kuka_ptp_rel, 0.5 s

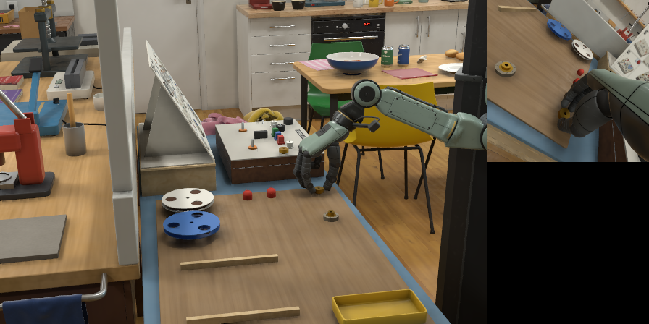R joints 73 -7 119 12 -77 -19, 260 -393 32, 0 0 -100, 60 -80 1, 24, tips 19 34 149, 30 76 150, 8 77 150, -13 48 79. Torso joints 720. Base. Camera 1725 138 656, -84 -43 -34, -45 89 -2

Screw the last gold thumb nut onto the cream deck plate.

PTP_REL {A1 0.07, A2 -0.09, A3 -0.42, A4 0.07, A5 0.49, A6 -0.17}
GRIP(1.9)
SET_thumb({thumb_x 1.9, thumb_y 15.9, thumb_z -5.1})
SET_index({index_x -1.5, index_y -10.1, index_z -2.7})
SET_middle({middle_x -1.0, middle_y -9.7, middle_z -3.7})
SET_ring({ring_x 0.0, ring_y -0.1, ring_z -3.5})
